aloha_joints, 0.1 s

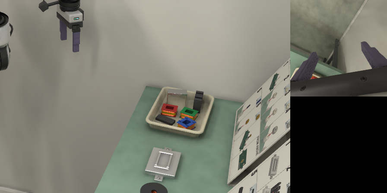R joints -101 106 70 130 -115 -94 -41, 522 176 228, 0 0 -100, -15 99 0, 93. Torso joints 619. Camera 150 -1298 921, 36 78 -51, 92 -37 7
[-1.771, 1.851, 1.221, 2.276, -2.013, -1.645, -0.724, 0.85, 0.619]

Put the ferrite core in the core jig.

[-1.676, 1.884, 1.266, 2.221, -2.006, -1.614, -0.825, 0.82, 0.619]
